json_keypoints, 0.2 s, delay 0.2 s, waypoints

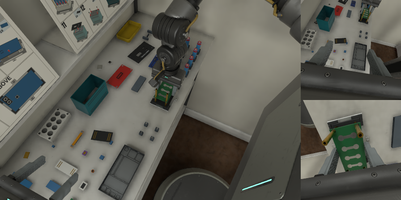R 430 -216 904, 0 0 -100, 99 13 0, 57. L 457 231 1109, 13 -81 -57, -99 -16 0, 78. Base. Camera 239 205 1585, 27 -43 -86, -83 -56 2
{"right": {"points": [429.5, -216.2, 1023.7, 391.8, -221.3, 903.6, 468.1, -211.6, 903.8]}, "left": {"points": [441.5, 328.1, 1178.2, 408.9, 223.4, 1109.2, 505.4, 238.9, 1109.3]}, "base": [0.0, 0.0, 0.000]}

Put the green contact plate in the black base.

{"right": {"points": [430.6, -216.0, 1017.6, 396.3, -220.7, 897.8, 463.9, -212.1, 897.4]}, "left": {"points": [442.8, 328.2, 1178.2, 409.0, 224.0, 1109.0, 505.7, 238.4, 1109.2]}, "base": [0.0, 0.0, 0.001]}
